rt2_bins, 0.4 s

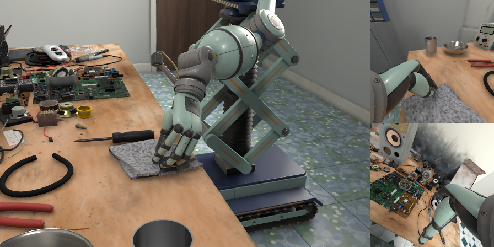R 506 30 278, 0 0 -100, 100 0 0, 96, tips 15 -12 123, 21 106 124, 4 106 125, -13 107 122. L 563 805 33, 50 2 -86, 3 -100 -1, 0, tips 15 -40 125, 21 -48 125, 4 -52 127, -13 -47 121. Camera 721 1451 404, -28 -87 -41, -95 30 2

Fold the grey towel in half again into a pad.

0 128 128 128 128 128 128 0 128 128 128 128 128 128 128 128 128 128 128 128 129 120 148 128 128 128 255 128 128 128 128 128 128 128 128 128 128 128 128
